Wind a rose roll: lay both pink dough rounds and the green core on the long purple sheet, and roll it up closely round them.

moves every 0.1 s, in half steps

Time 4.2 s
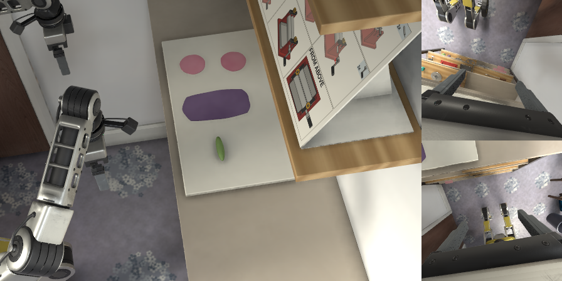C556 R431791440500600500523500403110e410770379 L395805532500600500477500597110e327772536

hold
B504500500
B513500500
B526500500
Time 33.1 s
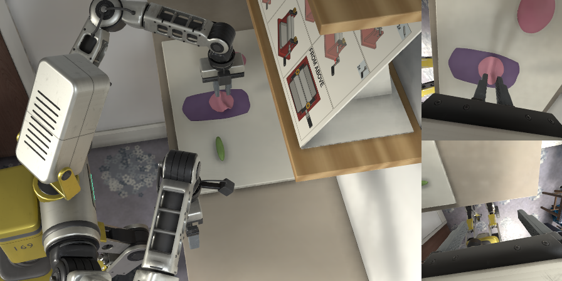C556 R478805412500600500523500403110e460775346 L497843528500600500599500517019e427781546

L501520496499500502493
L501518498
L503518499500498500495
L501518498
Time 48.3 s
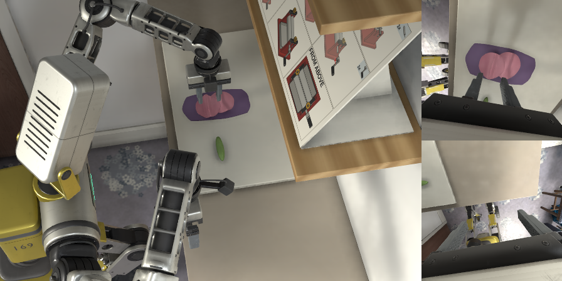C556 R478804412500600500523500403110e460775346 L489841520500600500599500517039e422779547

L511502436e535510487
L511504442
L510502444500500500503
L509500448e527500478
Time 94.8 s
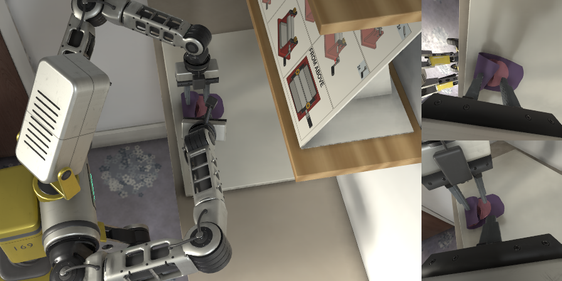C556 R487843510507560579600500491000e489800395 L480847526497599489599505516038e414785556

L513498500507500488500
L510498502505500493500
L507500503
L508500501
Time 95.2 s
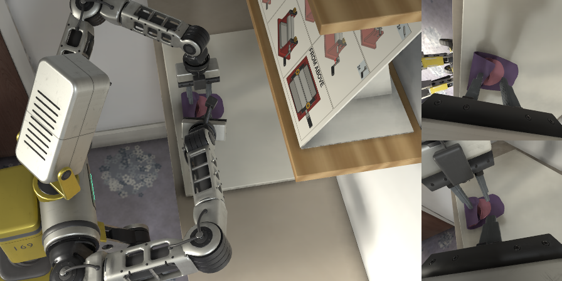C556 R487843510507560579600500491000e489800395 L482847526501600492599500517038e413785556

L509502499
L509502499
L508502501
hold
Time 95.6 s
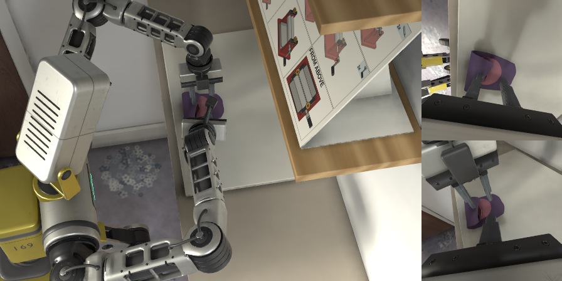C556 R487843510507560579600500491000e489800395 L483847526501600492599500516038e415785555

L502500501
hold
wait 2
R487498500
R474494501
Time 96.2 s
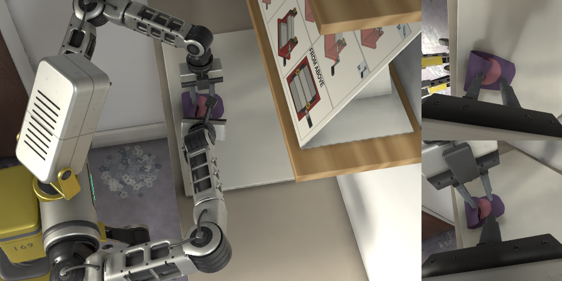C556 R486843510507560579600500491000e489800395 L484847526501600492599500516038e415785555

R469492503
R473494505
R476496506
R478498507
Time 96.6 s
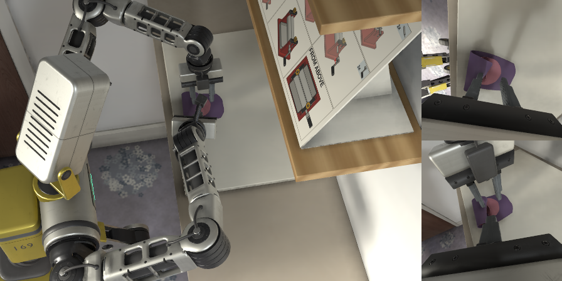C556 R481842510507560579600500491000e488798396 L484847526501600492599500516038e415785555

R480498508
R484498509
R486500514
R489502517
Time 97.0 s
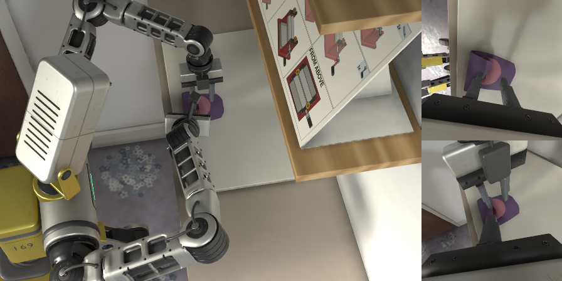C556 R477842513507560579600500491000e487797399 L484847526501600492599500517038e415785555

R489506519
R489508519
R490508520
R494506517
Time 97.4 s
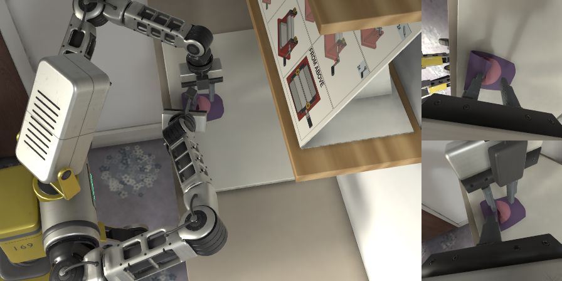C556 R475843517507560579600500491000e486798404 L484847526501600492599500517038e415785555

R496508509
R500508504
R501508503
R499508502
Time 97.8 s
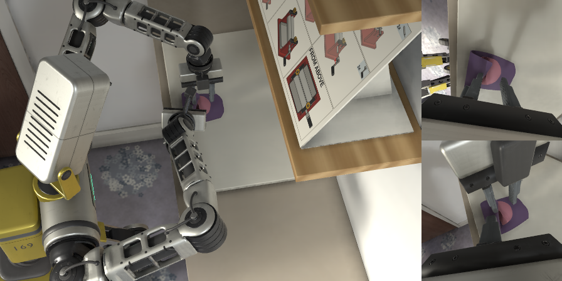C556 R474845518507560579600500491000e486799405 L484847526501600492599500517038e415785555

R499510502e499498504
R500510500
hold
R500502500500502500500
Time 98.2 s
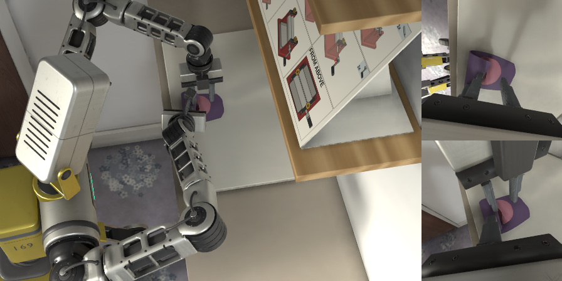C556 R474846518507560579600500491000e486799406 L484847526501600492599500517038e415785555

hold
hold
hold
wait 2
L498494499498500499503
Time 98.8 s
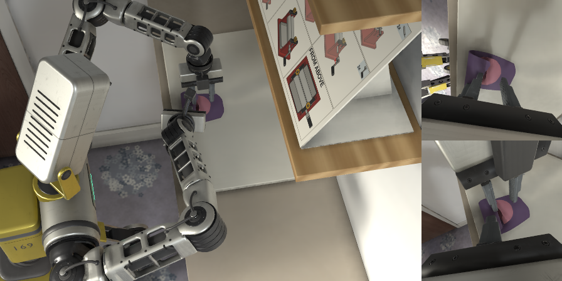C556 R474846518508560579600500490000e486799406 L483847526501600491599500517038e415785555

L497488501498500499496
L496488500498500499500
L494492500498500499493
L491496496498500495500
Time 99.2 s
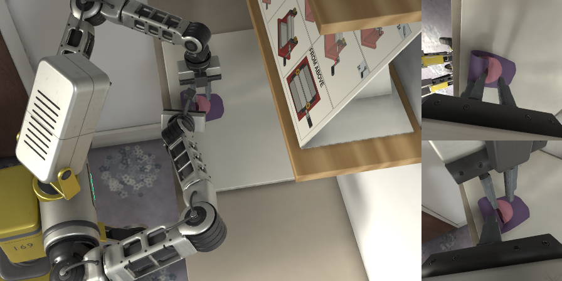C556 R474846518508560579600500490000e486799406 L482845526502599490599499516027e414785555

L487496495499500491494
L482496497501500492500
L477496498501500492493
L475498497499500491500
